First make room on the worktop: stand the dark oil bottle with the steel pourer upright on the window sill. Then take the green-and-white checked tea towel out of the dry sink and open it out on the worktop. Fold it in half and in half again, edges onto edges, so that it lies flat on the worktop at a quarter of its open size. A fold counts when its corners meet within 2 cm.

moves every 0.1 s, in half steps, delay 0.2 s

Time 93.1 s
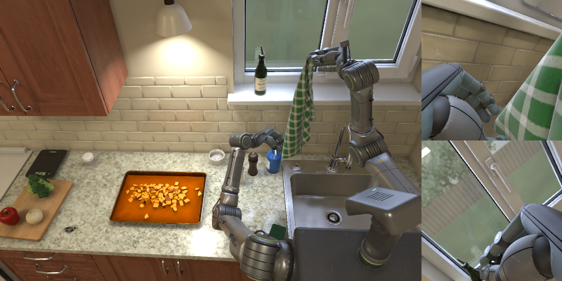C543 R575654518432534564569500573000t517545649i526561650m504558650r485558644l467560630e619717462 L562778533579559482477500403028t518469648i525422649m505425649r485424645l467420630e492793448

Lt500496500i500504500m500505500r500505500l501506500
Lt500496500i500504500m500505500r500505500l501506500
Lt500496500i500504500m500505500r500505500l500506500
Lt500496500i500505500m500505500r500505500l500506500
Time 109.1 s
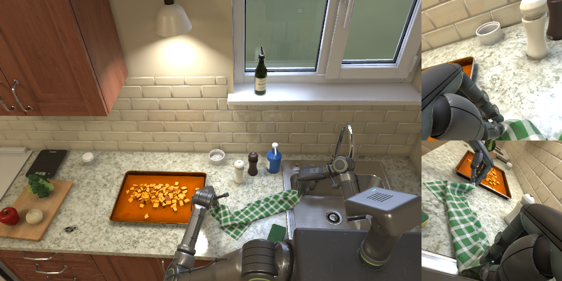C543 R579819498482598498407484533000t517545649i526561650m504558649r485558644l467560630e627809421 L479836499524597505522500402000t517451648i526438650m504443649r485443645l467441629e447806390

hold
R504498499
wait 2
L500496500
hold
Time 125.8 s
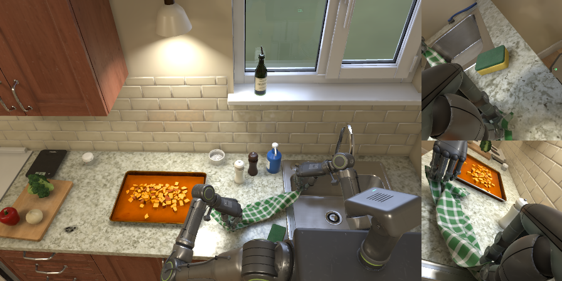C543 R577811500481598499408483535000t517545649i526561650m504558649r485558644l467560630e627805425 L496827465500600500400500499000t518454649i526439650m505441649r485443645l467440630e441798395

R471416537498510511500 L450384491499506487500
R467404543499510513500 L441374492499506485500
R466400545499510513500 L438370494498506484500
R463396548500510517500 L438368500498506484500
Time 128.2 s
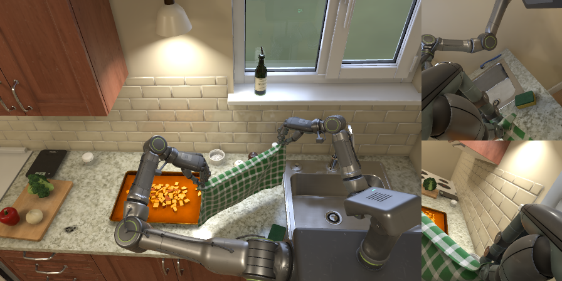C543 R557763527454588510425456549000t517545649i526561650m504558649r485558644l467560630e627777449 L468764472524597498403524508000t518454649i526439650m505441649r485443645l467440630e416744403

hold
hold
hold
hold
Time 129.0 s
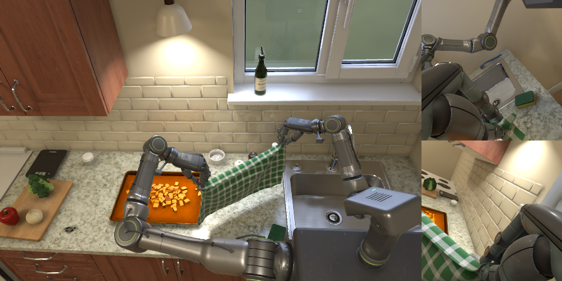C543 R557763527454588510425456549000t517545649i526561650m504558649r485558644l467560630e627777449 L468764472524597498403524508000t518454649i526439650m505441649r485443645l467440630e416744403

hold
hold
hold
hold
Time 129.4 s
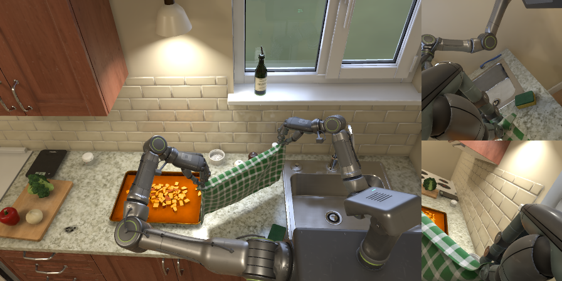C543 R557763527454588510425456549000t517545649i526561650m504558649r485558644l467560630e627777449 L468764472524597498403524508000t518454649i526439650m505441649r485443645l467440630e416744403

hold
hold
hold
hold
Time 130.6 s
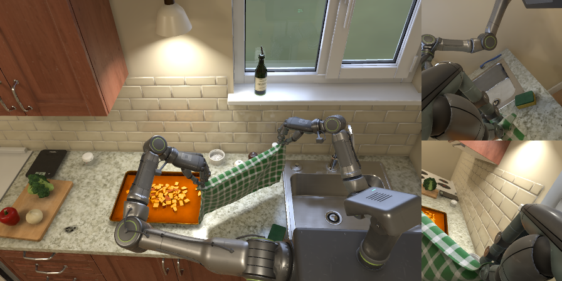C543 R557763527454588510425456549000t517545649i526561650m504558649r485558644l467560630e627777449 L468764472524597498403524508000t518454649i526439650m505441649r485443645l467440630e416744403

hold
hold
hold
hold
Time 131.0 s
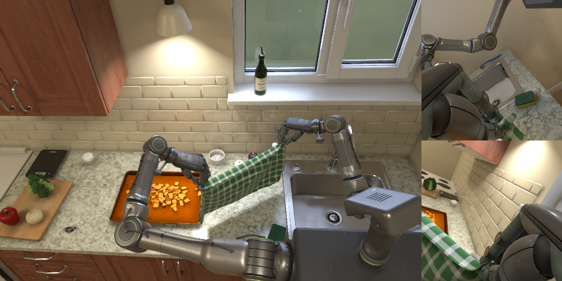C543 R557763527454588510425456549000t517545649i526561650m504558649r485558644l467560630e627777449 L468764472524597498403524508000t518454649i526439650m505441649r485443645l467440630e416744403

hold
hold
hold
hold
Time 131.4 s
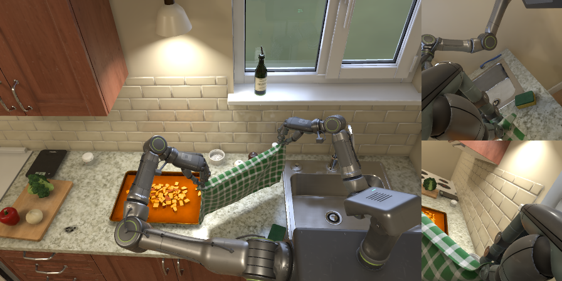C543 R557763527454588510425456549000t517545649i526560650m504558649r485558644l467560630e627777449 L468764472524597498403524508000t518454649i526439650m505441649r485443645l467440630e416744403

hold
R493498509501500502500 L492498507
R481500524502500506500 L478500521
R464504546504500509500 L459504544502502499500
R450506564504498511500 L442508561503502501500
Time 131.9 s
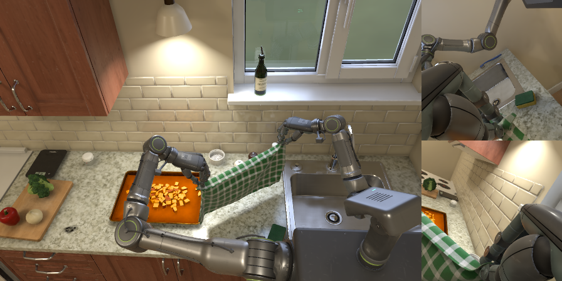C543 R555763529453588510425455549000t517545649i526560650m504558649r485558644l467560630e626776449 L467763474524597498403524508000t518454649i526439650m505441649r485443645l467440630e417745404

R442508573505498513500 L435508570504498500500
R441508576506500515500 L435508572509494501500
R449510569508500514500 L441508563511492502500
R456510559507502512500 L450510553512492504500
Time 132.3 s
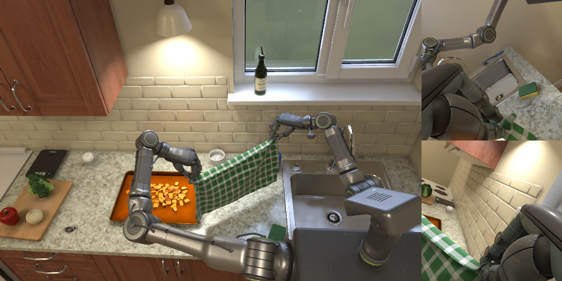C543 R546765541448585510428449547000t517545649i526561650m504558649r485558644l467560630e623767454 L456765485525597500403525508000t518454649i526439650m505441649r485443645l467440630e422749414

R464516550508502510500 L457518544512492504500
R470530544508504510500 L468530540510494505500
R482544531507502508500 L478544527
R497556510504500505500 L493554509504502505500
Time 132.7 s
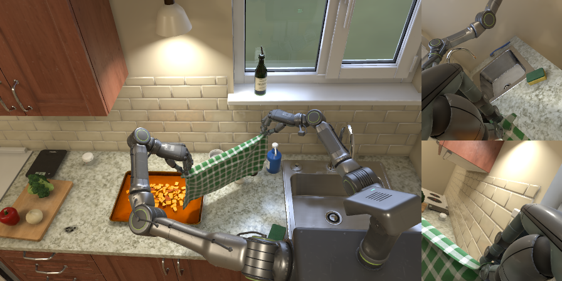C543 R538768551442581513431443545000t517545649i526561650m504558650r485558644l467560630e620754457 L448768494524597507403524505000t518454649i526439650m504441649r485443645l467440630e425749420

R510562488501496502500 L508562488500506506500
R520562469499494498500 L517562472497508508500
R528562455499494496500 L527562460495510508500
R532562445500494494500 L535562450495510508500
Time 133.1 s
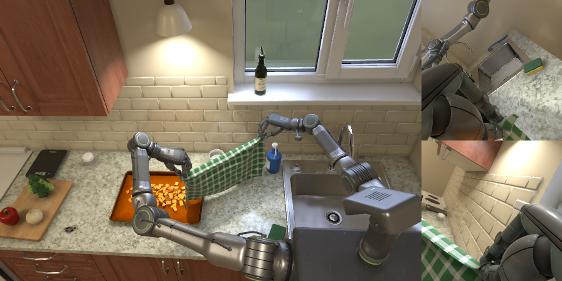C543 R538778552441580513431442544000t517545649i526561650m504558650r485558644l467560630e619754457 L448779495522597507403521508000t518454649i526439650m504441649r485443645l467440630e426754419

R538568436499494492500 L539566440495510508500
R541572429501492491500 L543570432495510508500
R545574423500492489500 L547574426494508507500
R547576420500490489500 L548576424494508507500
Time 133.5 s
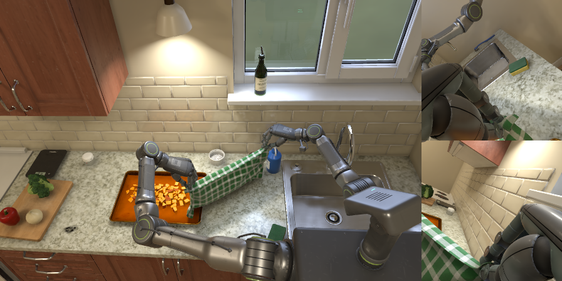C543 R543789543444582511428445541000t517545649i526561650m504558650r485558644l467560630e623772451 L454790486517599503402516513000t518454649i526439650m504441649r485443645l467440630e425761412

R549578421498490490500 L550578423494508507500
R547578422498490490500 L550578423497508508500
R547578422498490490500 L552578422497506508500
R545578423499490487500 L551578421498504507500
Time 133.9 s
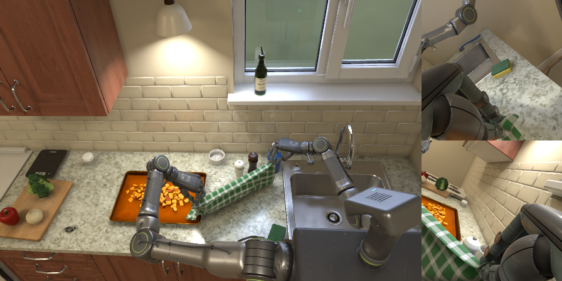C543 R551803530448585509423449538000t517545649i526561650m504558650r485558644l467560630e625789441 L461803474512599499402512517000t518454649i526439650m504441649r485443645l467440630e424769402

R547578422499490487500 L551576421498504507500
R547578422499492487500 L549578421501504508500
R546576425498492490500 L550574423501504508500
R544572430498490490500 L547570426501502508500
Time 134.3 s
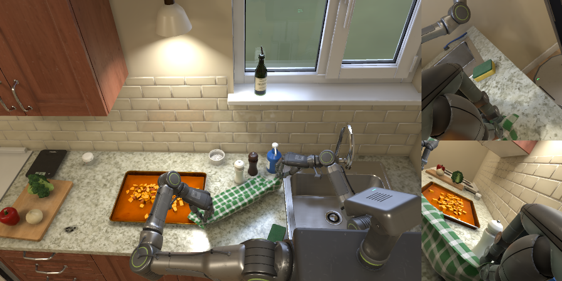C543 R559816517453588506418454534000t517545649i526561650m504558650r485558644l467560630e626801430 L469817462507600498402507519000t518454649i526439650m505441649r485443645l467440630e424776391

R542564435498490490500 L545560432500502506500
R537552441497488493500 L540550438501502504500
R534542444497486493500 L538540443501502504500
R535536446495484493500 L536534443501502504500
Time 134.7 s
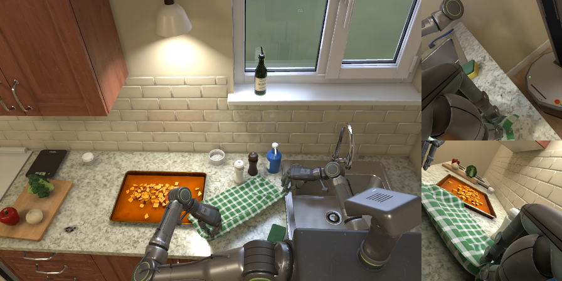C543 R565827506458591504414459530000t517545649i526561650m504558649r485558644l467560630e628809420 L476828450503600499402503521000t518454649i526439650m505441649r485443645l467440630e426784382

R532530449496486495500 L533530447501502504500
R530526454496488495500 L529524453501502504500
R523516465497490497500 L524516463
R516508479 L515508477
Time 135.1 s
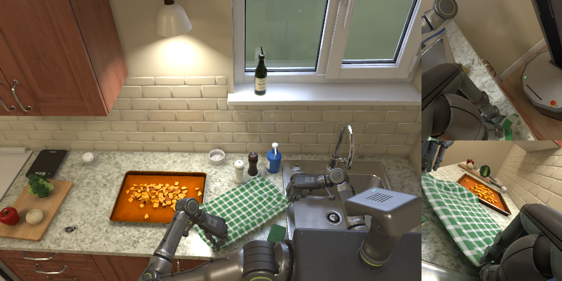C543 R570833498460592499411462525000t517545649i526561650m504558649r485558644l467560630e629813416 L481833442501600500402501522000t518454649i526439650m505441649r485443645l467440630e428788374

hold
hold
hold
hold
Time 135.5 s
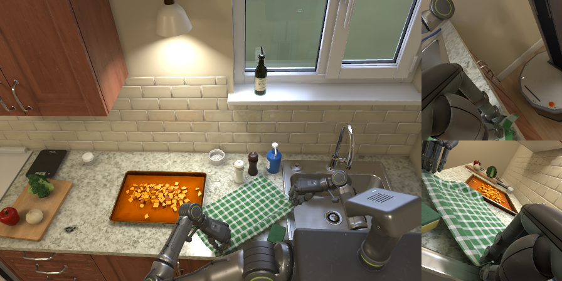C543 R572834495461592497410463522000t517545649i526561650m504558649r485558644l467560630e630814415 L483835439500600500403500522000t518454649i526439650m505441649r485443645l467440630e429789372

hold
hold
hold
R502498499
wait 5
R503510497 L503512497
R505524496 L502528495
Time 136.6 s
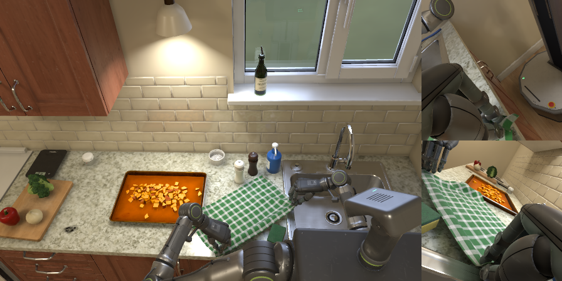C543 R572834496461592497410463522000t517545649i526561650m504558649r485558644l467560630e630814415 L483835439500600500403500522000t518454649i526439650m505441649r485443645l467440630e429789372

R504534494 L504538494
R504534494 L503538492
R502524495 L502526495
hold
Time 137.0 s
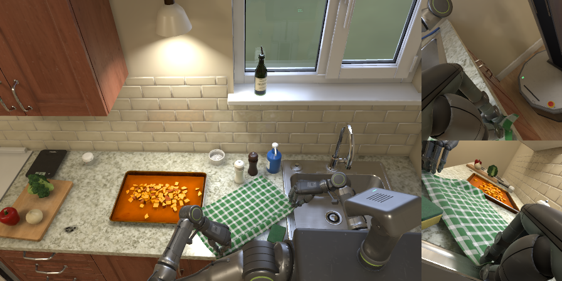C543 R572839495461592497410463522000t517545649i526561650m504558649r485558644l467560630e631814414 L483840439500600500403500522000t518454649i526439650m505441649r485443645l467440630e432794371

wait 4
Lt501487496i499509497
Rt502504498i499500500m500505500r499508502l498507501 Lt501495497i499501499m500495500r499493501l499493501
R504496499t501489499i500517501m500516500r500517501l498521501 Lt500510499i499487501m500487500r500485501l498483501
Rt501478500i500527500m500531502r499529501l500529500 Lt500519500i499479501m500475501r499475500l499478500
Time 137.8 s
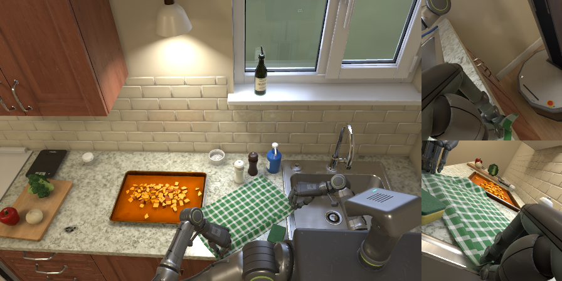C543 R572841495461592497410463522000t517545649i526561650m504558650r485558644l467560630e631815414 L483842439500600500403500522000t518454649i526439650m505441649r485442645l467440630e433795370

Rt500477500m500522500r501521499 Lt500520500i500478499r501482499l501479499
Ri500515499m501514499r501510499 Li500484499m500486500l502490499
R501498497m500505498r501506499l501505499 Li500494499m500495500r501494499l501494500
Lr500496500
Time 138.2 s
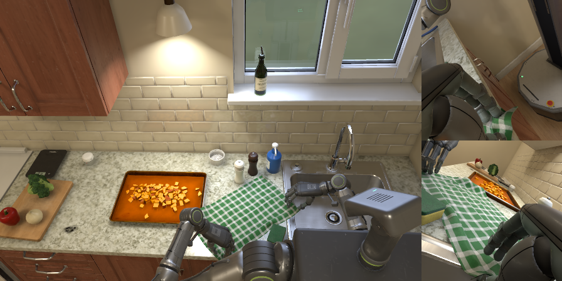C543 R573841495461592497410463522044t518525648i525586650m504586650r485585645l466589631e631815414 L483842439500600500403500522036t517472648i525418650m504417649r485418645l466415630e433795370

Rm500501500
hold
hold
L504496499
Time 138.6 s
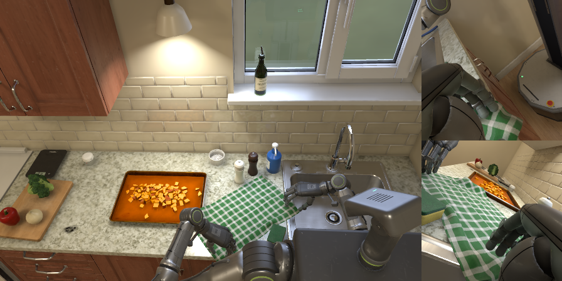C543 R572841495461592497410463522050t517521648i525590650m505590649r485590645l467593630e631815414 L483842439500600500403500522043t517475648i525414650m504414649r485414645l467412630e433795370

R501496497
L501494497
R501494497 L501494497
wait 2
R501496497 L501496497
R501492497 L502492499
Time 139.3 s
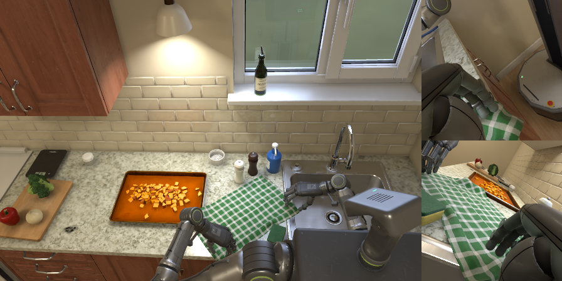C543 R572840495461592497410463522050t517521648i525590650m505590649r485590645l467593630e631815414 L483841439500600500403500522043t517475648i525414650m504414649r485414645l467412630e433795370

R501480497 L502480499
R503466497 L504466499
R503448497 L503446497
R503434497 L501434497
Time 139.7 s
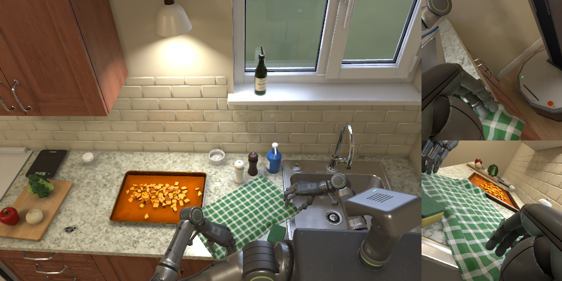C543 R572838495461592497410463522050t517521648i525590650m505590649r485590645l467593630e630814414 L483839439500600500403500522043t517475648i525414650m504414649r485414645l467412630e431793371

R501434497 L501434497
R502446499 L501446497
R502466499 L501466497
hold
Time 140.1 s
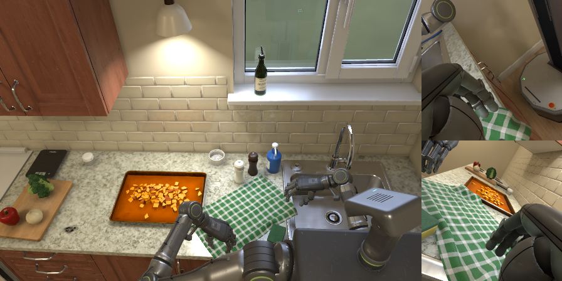C543 R572828495461592497410463522050t517521648i525590650m505590649r485590645l467593630e630813416 L483829439500600501403500522043t517475648i525414650m504414649r485414645l467412630e426785373

hold
hold
hold
R506508493503500503500t500504500i500495499m500497500r500497500l500497500 L503514501500496500500
R512522491507500508500t500503500i500497499m500499500r500495500l500495500 L504530505500492500500
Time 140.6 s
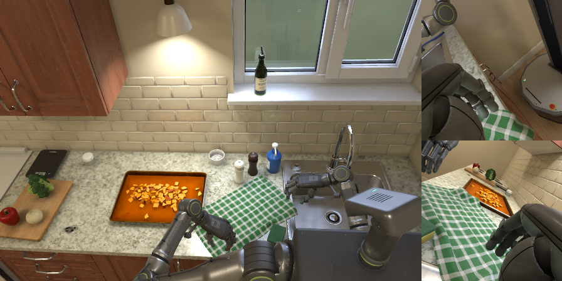C543 R573826495461592497410463522050t517521648i525590650m505590649r485590645l467593630e630813417 L483827439500600500403500522043t517475648i525414650m504414649r485414645l467412630e425783374

R518538487511502513500t501506499i500496499m500499499 L505548509500488500500
R525548486515502516500t500502500i500498500m500498500r500499500l500499500 L505556509500484500500
R528556483516502520500i499500500m500499500r500499500l500499500 L504556509501484502500
R528558483516502520500t500504500i500499500m500498500 L503548507501486502500
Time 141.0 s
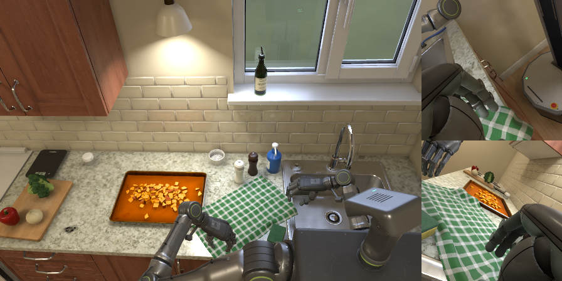C543 R574831494456590502412457521042t518527647i525585649m505587649r485586644l467588630e633816412 L483834440500600500401500517043t517475648i525414650m504414649r485414645l467412630e428789372

R524550484515502516500t500501500m500498500 L504530505
R517538489511502513500t500502500m500499500
R511522494t500505499i500497500m500498500
R507510495t500498500i500500501m500499500
